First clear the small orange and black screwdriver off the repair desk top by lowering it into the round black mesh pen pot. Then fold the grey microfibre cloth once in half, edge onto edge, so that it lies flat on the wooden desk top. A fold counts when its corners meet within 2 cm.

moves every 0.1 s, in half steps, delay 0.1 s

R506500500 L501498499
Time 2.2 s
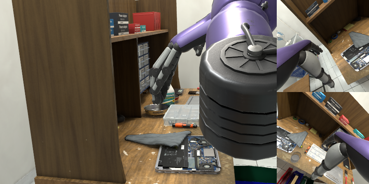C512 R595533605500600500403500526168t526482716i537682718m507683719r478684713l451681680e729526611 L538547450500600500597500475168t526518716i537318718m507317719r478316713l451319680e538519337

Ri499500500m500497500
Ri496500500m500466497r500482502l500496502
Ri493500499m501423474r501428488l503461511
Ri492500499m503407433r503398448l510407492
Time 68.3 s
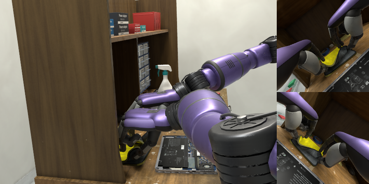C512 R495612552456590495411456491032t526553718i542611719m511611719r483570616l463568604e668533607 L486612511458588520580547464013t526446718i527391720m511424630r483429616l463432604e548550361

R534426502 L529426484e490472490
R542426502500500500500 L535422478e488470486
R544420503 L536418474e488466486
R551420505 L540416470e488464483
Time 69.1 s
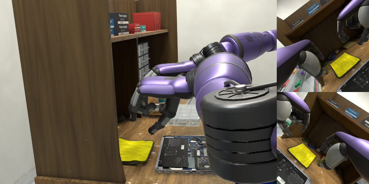C512 R515580555454589497412454492054t526542718i542622720m511622719r483570616l463568604e689520612 L502580499456587522579550464032t526459718i526378720m511424630r483429616l463432604e542535350

R545456505 L535454473
L513482490i500500499
hold
hold
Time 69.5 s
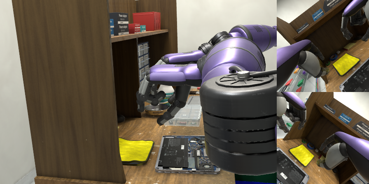C512 R522572557454589496412454491054t526542718i542622719m511622719r483570616l463568604e700517613 L508572494456587521580549464031t526459718i527378719m511424630r483429616l463432604e541530346

hold
Li500499501m499500500
hold
R501502501
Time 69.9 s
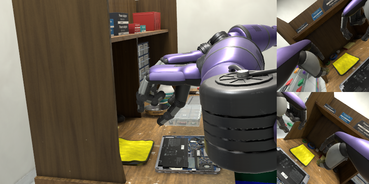C512 R522572556455589496411455491054t526542718i542622719m511622719r483570616l463568604e699517613 L508572494457588520580548464032t526459718i527377720m510424630r483429616l463432604e541530347

hold
Li500501500
hold
hold
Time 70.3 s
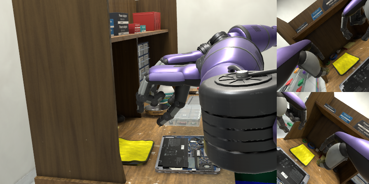C512 R522572557455589496411455491054t526542718i542622719m511622719r483570616l463568604e699517613 L508572494457588520580548464032t526459718i528377720m510424630r483429616l463432604e541530347

Lm499500500
hold
Li500500499
L503498500m499500500
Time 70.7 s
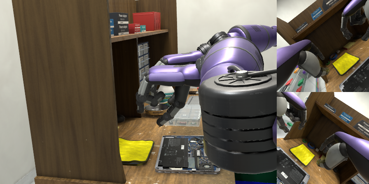C512 R522572557455589496411455491054t526542718i542622719m511622719r483570616l463568604e699517613 L508572494457588520580548464032t526459718i528378720m509424630r483429616l463432604e541530347

Li501500500
Lm498500500
Lm499500500
Li501500500
hold
Li501500500m499500500
Li499500500
hold
hold
Li499500500
Li500500499m499500500
hold
hold
Lm499500500
Li500500501
Lm499500500
Lm499500500
Li500501500m499500500
Lm499500500
Lm499499500
Li500501500m499499501
Lm498500501
hold
Li500500499
Li500500499m499499500
Lm499499500
Lm499499500
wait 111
done
